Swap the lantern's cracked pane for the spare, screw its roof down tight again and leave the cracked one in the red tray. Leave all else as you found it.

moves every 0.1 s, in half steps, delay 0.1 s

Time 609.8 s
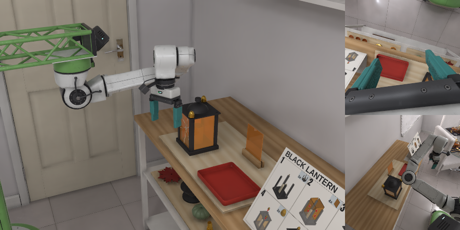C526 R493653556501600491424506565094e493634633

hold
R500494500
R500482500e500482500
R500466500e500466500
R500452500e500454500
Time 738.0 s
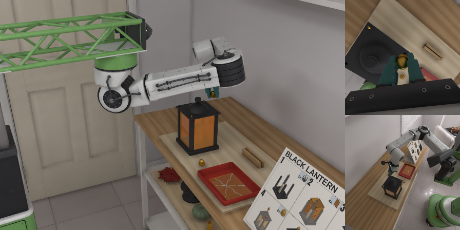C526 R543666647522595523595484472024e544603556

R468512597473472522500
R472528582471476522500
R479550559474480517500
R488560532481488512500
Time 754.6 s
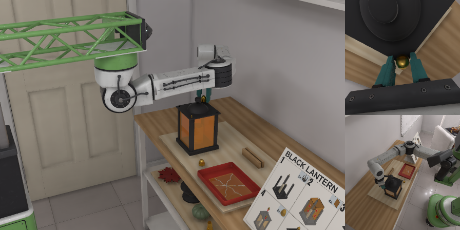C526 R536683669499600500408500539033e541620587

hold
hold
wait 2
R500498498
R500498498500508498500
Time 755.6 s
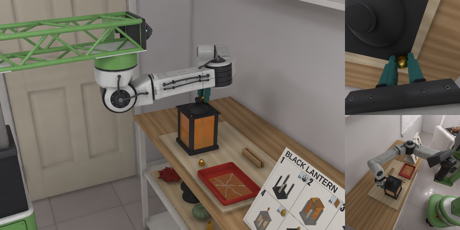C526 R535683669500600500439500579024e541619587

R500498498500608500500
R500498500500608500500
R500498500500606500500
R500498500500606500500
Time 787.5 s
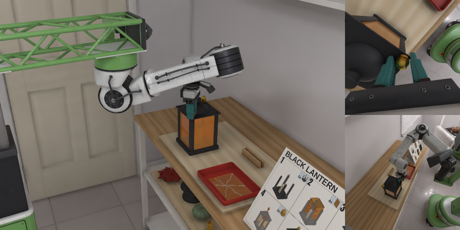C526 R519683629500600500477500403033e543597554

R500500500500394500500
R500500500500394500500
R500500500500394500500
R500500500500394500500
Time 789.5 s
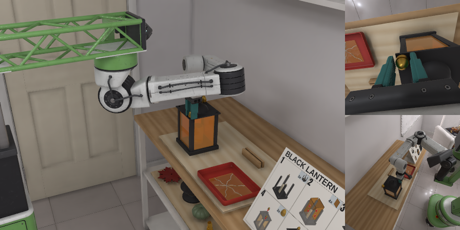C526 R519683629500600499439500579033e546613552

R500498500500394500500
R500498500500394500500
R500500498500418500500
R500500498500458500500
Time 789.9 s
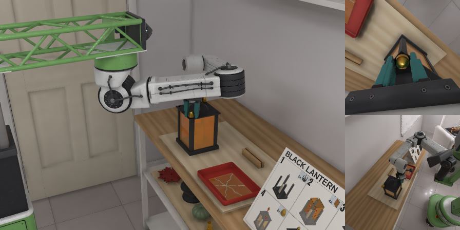C526 R519683629500600500402500520033e546614552

hold
hold
hold
R498500500500502500467
hold
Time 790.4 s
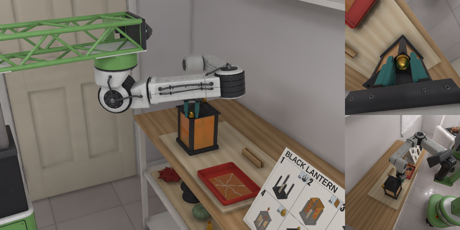C526 R519683629500600500401500514033e546614551

hold
hold
hold
hold
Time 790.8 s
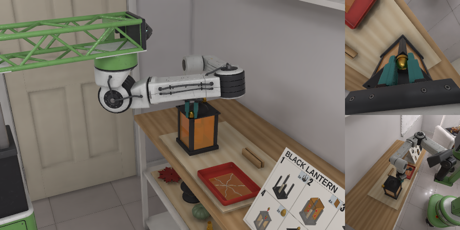C526 R519683629500600500401500515024e546614551

R500498500500522500500
R500498500500564500500
R500498500500596500500
R500498500500606500500e500500500
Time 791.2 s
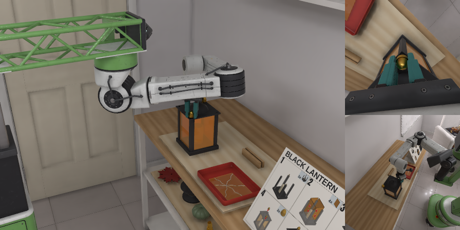C526 R519683629500600500407500536024e546614552

R500498500500606500500
R500498500500606500500
R500498500500606500500
R500498500500606500500
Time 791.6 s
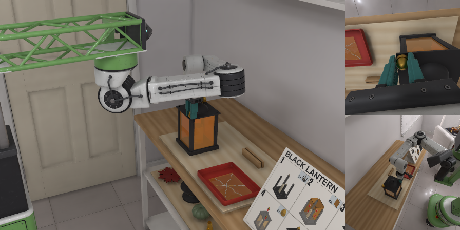C526 R519683629500600500468500595024e546613552

R500498500500606500500
R500498500500606500500
R500498500500606500500
R500498500500606500500
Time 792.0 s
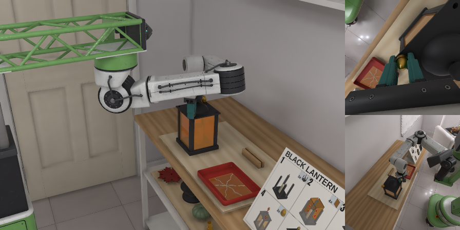C526 R519683629500600500535500594024e546611552

R500498500500606500500
R500498500500606500500
R500498500500608498500
R500498500500608498500
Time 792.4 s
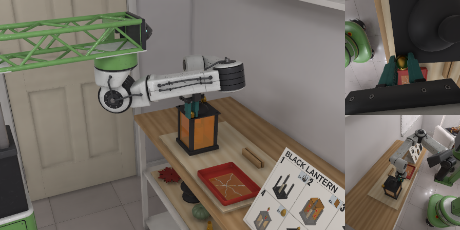C526 R519683629500600500591500542024e545609552

R500498500500606498500
R500498500500606498500
R500498500500606498500
R500498500500606498500
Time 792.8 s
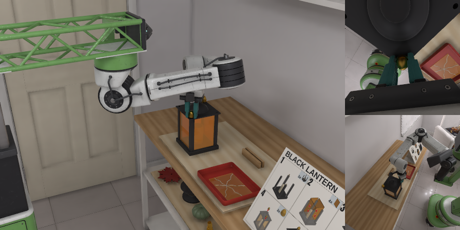C526 R519683629500600500594500465024e545606552

R500498500500606498500
R500498500500606498500
R500498500500606498500
R500498500500606500500
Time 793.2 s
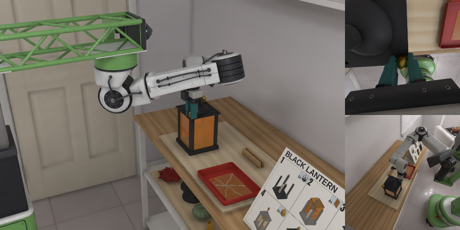C526 R519683629500600500532500405024e544601553

R500498500500606500500
R500498500500606500500
R500498500500606500500
R500498500500608500500
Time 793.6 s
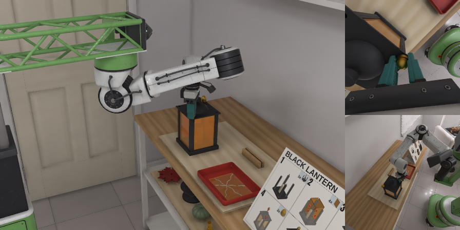C526 R519684629500600500465500406024e543598554

R500498500500584500500e497490504
R500498500500542500500
hold
hold
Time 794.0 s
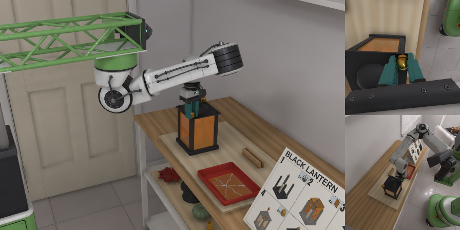C526 R519684629500600500419500441024e542596555

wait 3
R500496500
hold
hold
R500496500500500500515
R500496500500500500509
hold
hold
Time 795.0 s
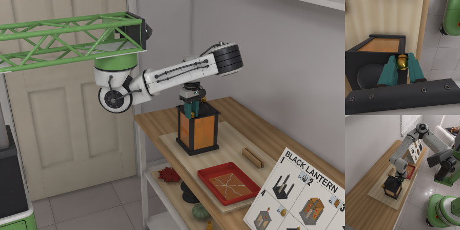C526 R520683629500600500419500441035e542595555

hold
hold
hold
hold
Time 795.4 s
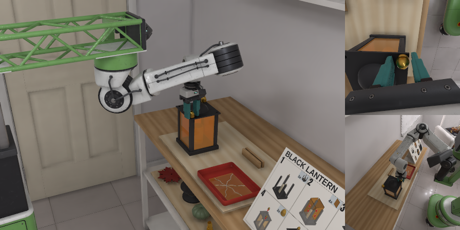C526 R520683629500600500419500441033e542595555

R498500500500476500500
R498500500500434500500
R500500500500404500500
R500498500500396500500
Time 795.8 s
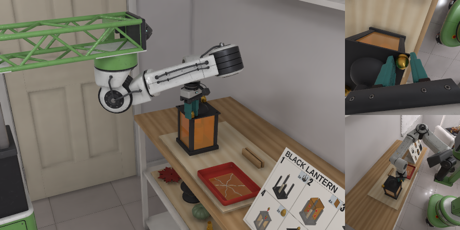C526 R519683629500600500450500413033e543598554

R500498500500394500500
R500500500500394500500
R500500500500394500500
R500500500500394500500
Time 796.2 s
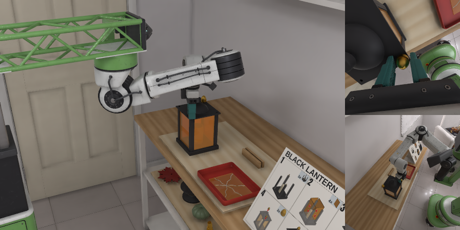C526 R519683629500600500525500403033e544602553

R500498500500394500500
R500500500500394500500
R500500500500394500500
R500500500500394500500
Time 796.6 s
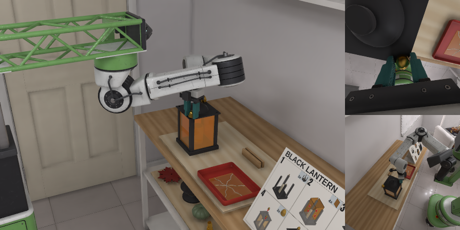C526 R519683629500600500586500449033e545605553

R500498500500394500500
R498498500500394500500
R498500500500394500500
R500500500500392500500
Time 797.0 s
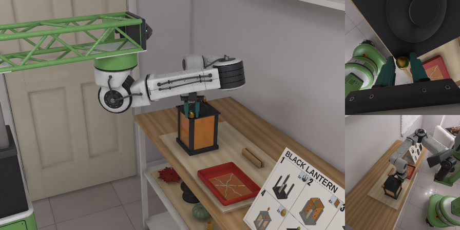C526 R519683629500600500597500525033e545608552

R500500500500392500500
R500498500500394500500
R500498498500394500500
R500500498500394500500
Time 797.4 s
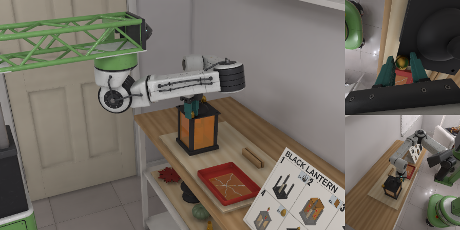C526 R519683629500600500559500581033e546610552

R500500500500394500500
R500500500500394500500
R500500500500394500500
R500500500498394500500
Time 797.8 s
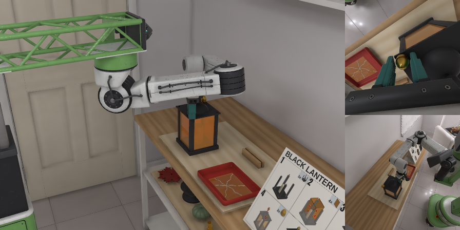C526 R519683629500600500484500599033e546612551

R500498500498394500500
R498498500500394500500
R500500500500394500500
R500500500500394500500
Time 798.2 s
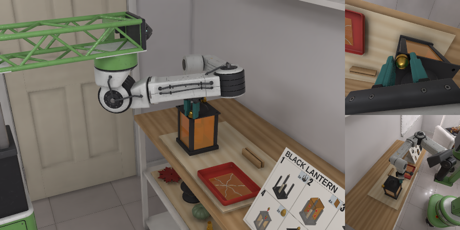C526 R519683629500600500419500559033e546614552

R500500500500418500500
R500498498500458500500
hold
hold
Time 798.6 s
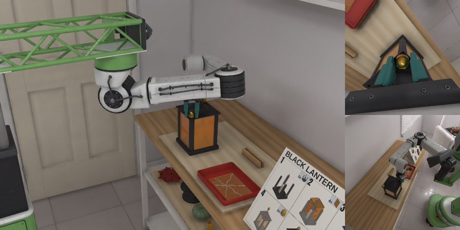C526 R519683629500600500401500514033e546615551

hold
R500500500500500500467
hold
hold
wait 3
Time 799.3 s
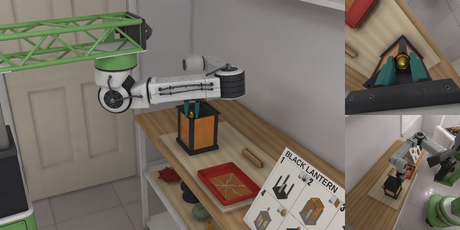C526 R520683629500600500401500514028e546615551

hold
hold
R500500500500524500500
R500500500500568500500
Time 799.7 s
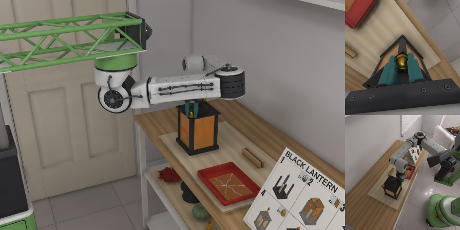C526 R519683629500600500402500521024e546615551

R500500500500598500500
R500500500500606500500
R500500500500606500500
R500500500500608500500
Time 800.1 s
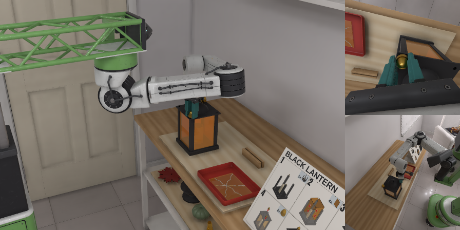C526 R519683629500600500435500576024e546613551

R500500500500608500500e500500500
R500500500500608500500
R500500500500608500500
R500500500500608500500
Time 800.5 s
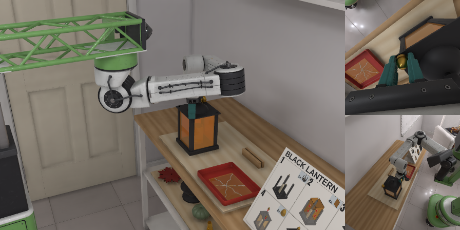C526 R519683629500600500509500600024e546613551

R500500500500608500500
R500500500500608500500
R500500500500608500500
R500500500500608500500
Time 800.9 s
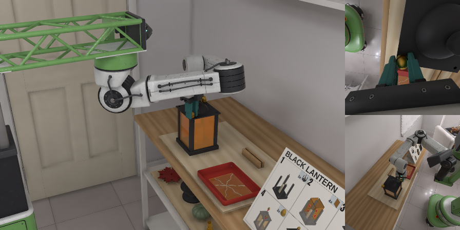C526 R519683629500600500577500563024e546610552

R500500500500608500500
R500500500500608500500
R500500500500606500500
R500500500500606500500
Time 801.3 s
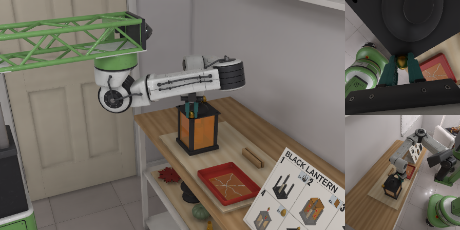C526 R519683629500600500599500489024e545608552

R500500500500608498500
R500500500500608498500
R500500500500608500500
R500500500500608500500
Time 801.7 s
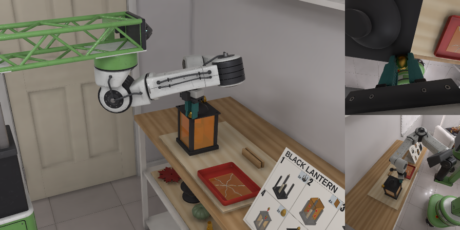C526 R519683629500600500562500421024e545604553

R500500500500608500500
R500500500500608500500
R500500500500598500500
R500500500500580500500
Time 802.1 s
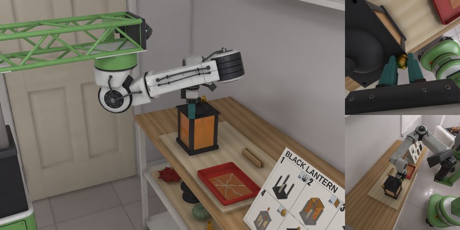C526 R519683629500600500480500402024e544600554

R500500500500562500500
R500500500500550500500
R500500500500540500500
R500500500500530500500
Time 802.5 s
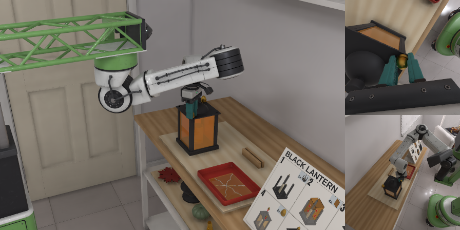C526 R519683629500600500445500416024e543598554

R500500500500520500500
hold
R500500500500506500500
hold
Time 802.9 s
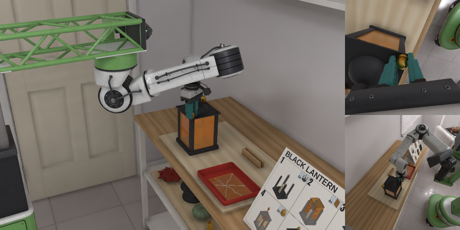C526 R519683629500600500438500421024e543597554

hold
R500500500500502500526
hold
hold
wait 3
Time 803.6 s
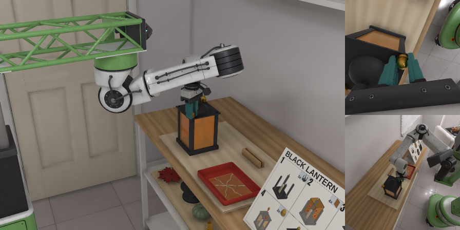C526 R519683629500600500438500422029e543597554

hold
hold
R500488500
R500468500
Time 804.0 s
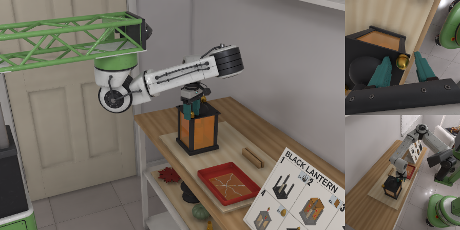C526 R520683629500600500438500422050e543597554

R500442500e492476487
R498416500502498498500e493484479
R500400500507492491500e496494468
R504394498514484484500e493492461
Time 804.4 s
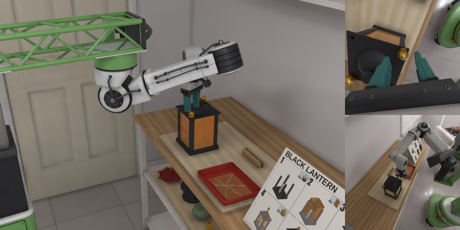C526 R519672629501600500438501422050e542594552

R510398483517478478500e493498444
R517408460515472474500e486492423
R522432433507468477500
R523458412498466482500
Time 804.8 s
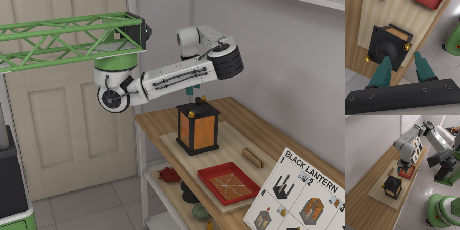C526 R522649623516598514455520413050e538591534

R523488400492468487500
R523514398489470491500
R519538411489472491500
R514562436493478491500
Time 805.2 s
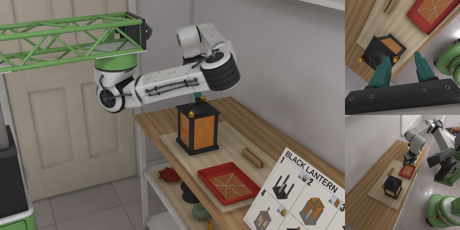C526 R527647605522597513476519405050e533594517

R507566463497486492500
R504554483499492496500
R501534496
hold
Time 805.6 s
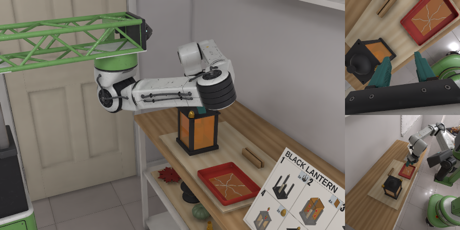C526 R529660595525596514489517402050e530603506

hold
hold
R500500500
hold
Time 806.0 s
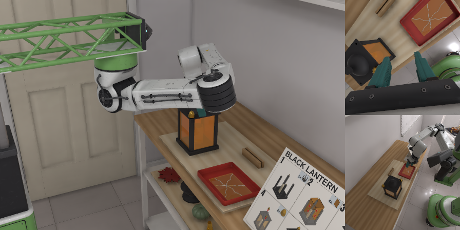C526 R529661595525596514489517402050e530603506

hold
hold
hold
hold
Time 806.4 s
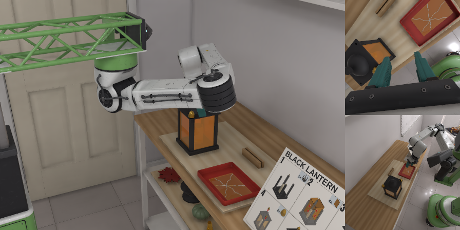C526 R529661595525596513489517402050e530604506

hold
hold
hold
hold
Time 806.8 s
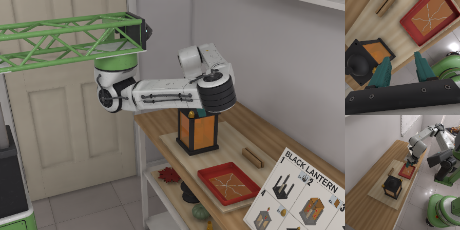C526 R529661595525596513489517402050e530604506

done
